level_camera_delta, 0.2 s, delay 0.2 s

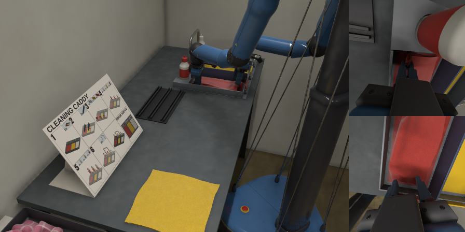R 334 819 1568, -13 99 5, -6 -6 100, 47. L 131 857 1598, 8 96 25, 31 -27 91, 8. Base. Camera 1708, 0 56 83, 100 0 0

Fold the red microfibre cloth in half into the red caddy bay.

R503498507496531501500 L500500500500500500499 B500500500
